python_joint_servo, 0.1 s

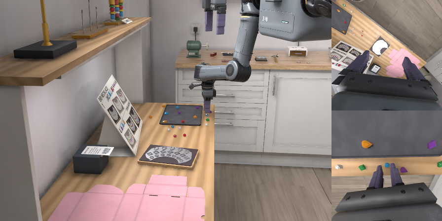R joints 11 -7 79 88 61 -77 56, 116 -557 36, 0 0 -100, -26 -96 0, 23. L joints 135 3 -100 113 -63 37 -155, 315 -56 539, 0 0 -100, 0 100 0, 94. Torso joints 616. Base. Camera 917 1258 709, -28 -90 -32, -95 30 -1
right.servo_j([0.184, -0.116, 1.380, 1.535, 1.070, -1.339, 0.972])
right.gripper.move(0.023)
left.servo_j([2.348, 0.059, -1.752, 1.979, -1.103, 0.654, -2.706])
left.gripper.move(0.094)
torso.move(0.616)
base.move(0.000, 0.000, 0.000)

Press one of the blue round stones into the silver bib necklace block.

right.servo_j([0.216, -0.112, 1.427, 1.505, 1.018, -1.300, 0.982])
